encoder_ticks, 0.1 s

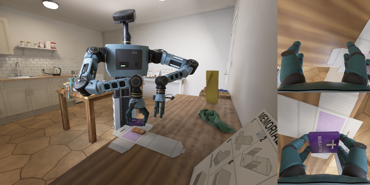R joints 43 18 -64 98 -134 100 8, 414 -30 78, 1 0 -100, -55 -83 -1, 70, tips 19 -42 131, 19 44 131, -19 44 131, -19 -42 131. L joints 61 61 -100 135 -136 68 49, 318 154 60, 17 -12 -98, 81 -54 21, 112, tips 19 66 131, 19 -66 131, -19 -66 131, -19 66 131. Torso joints 760. Base. Camera 1023 -212 377, -93 29 -21, 30 95 0
2538,2253,1322,3159,526,3191,2139,70,19,-42,131,19,44,131,-19,44,131,-19,-42,131,2737,2737,907,3581,502,2822,2610,112,19,66,131,19,-66,131,-19,-66,131,-19,66,131,760,0,0,2048

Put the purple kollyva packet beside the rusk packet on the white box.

2538,2254,1322,3161,526,3192,2141,55,19,-27,130,19,18,128,-19,18,128,-19,-19,128,2737,2737,906,3583,500,2822,2612,112,19,66,131,19,-66,131,-19,-66,131,-19,66,131,760,17,29,1982
